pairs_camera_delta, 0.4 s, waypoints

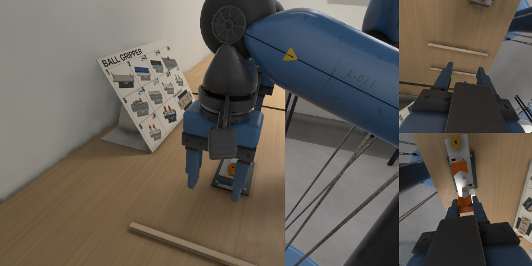R 122 -44 576, -6 85 52, -95 -22 24, 33. L 24 77 342, -6 85 52, 95 22 -24, 58. Base. Camera 426, 6 -85 -52

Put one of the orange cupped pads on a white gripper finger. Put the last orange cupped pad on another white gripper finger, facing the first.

R: position x=-1 y=+1 z=+2 grip=-33 | L: position x=+0 y=+0 z=+0
